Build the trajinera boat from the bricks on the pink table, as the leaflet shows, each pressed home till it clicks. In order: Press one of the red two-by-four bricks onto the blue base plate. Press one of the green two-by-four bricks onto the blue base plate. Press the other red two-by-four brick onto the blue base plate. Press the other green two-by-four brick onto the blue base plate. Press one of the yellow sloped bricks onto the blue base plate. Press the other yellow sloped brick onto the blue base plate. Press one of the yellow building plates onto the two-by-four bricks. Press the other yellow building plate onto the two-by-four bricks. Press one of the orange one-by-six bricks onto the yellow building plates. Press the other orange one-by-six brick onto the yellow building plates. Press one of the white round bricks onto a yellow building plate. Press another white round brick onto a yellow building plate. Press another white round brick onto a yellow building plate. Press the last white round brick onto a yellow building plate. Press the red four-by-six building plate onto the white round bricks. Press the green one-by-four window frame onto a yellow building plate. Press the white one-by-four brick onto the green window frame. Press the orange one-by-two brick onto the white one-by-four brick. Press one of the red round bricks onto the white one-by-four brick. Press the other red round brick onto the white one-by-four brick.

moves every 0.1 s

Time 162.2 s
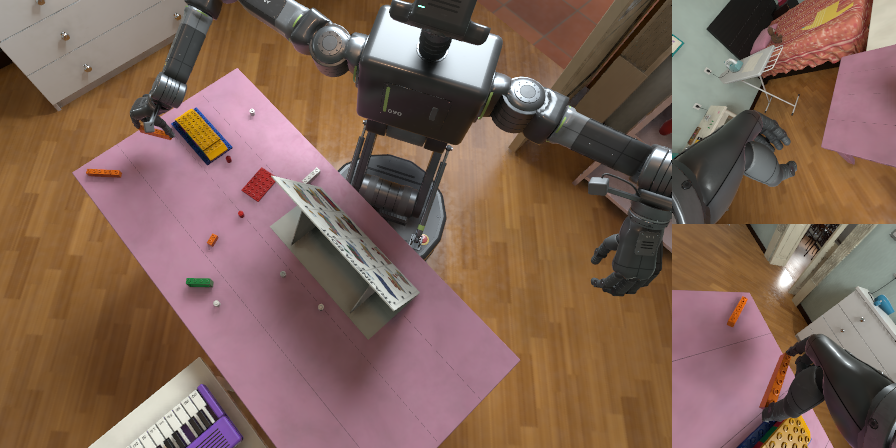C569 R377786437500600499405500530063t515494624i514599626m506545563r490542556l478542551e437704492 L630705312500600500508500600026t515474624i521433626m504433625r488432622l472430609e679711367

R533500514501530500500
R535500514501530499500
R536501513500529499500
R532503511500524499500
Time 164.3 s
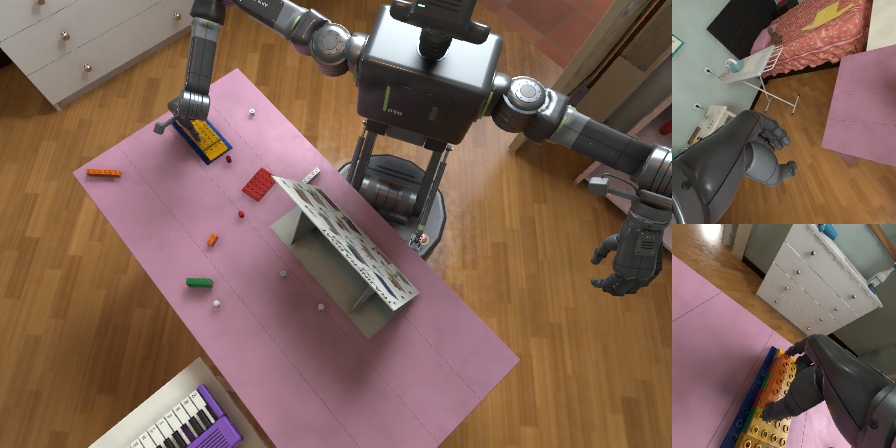C569 R397793444500600499434501575063t515494625i515599626m506545563r490543556l478542551e435706490 L630705312500600500508500600026t515474624i521433626m504433625r488432622l472430609e679710368

hold
hold
R500503500
R500505500500501500500
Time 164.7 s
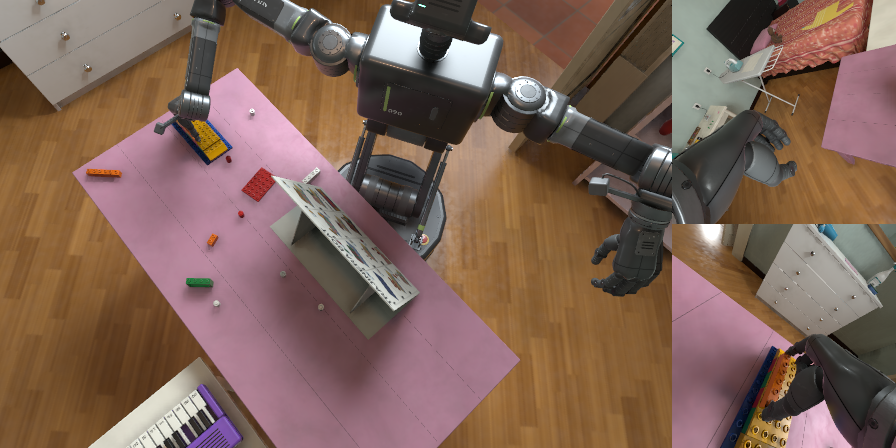C569 R397793444500600500434500575063t516494625i515599626m506545563r490543556l478542551e435706490 L630705312500600500508500600026t515474624i521433626m504433625r488432622l472430609e679710368

R500508500
R500511501
R500512501
R499511501
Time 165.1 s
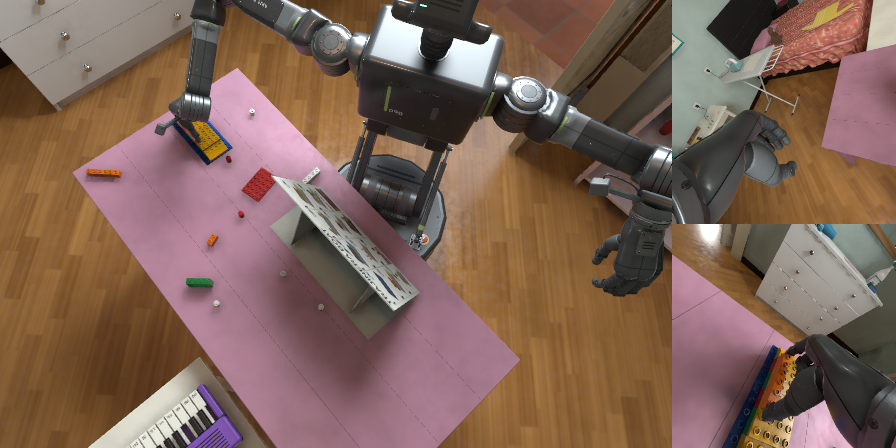C569 R397794445499600499434500575063t515494624i515599626m506545563r490543556l478542551e435706490 L630706311499600500508500600026t515474624i521433626m504433625r488432622l472430609e679710368

R499510501499500497500t502538500i502465502
R499509501498500496500
R499509501498500497500
R499509500
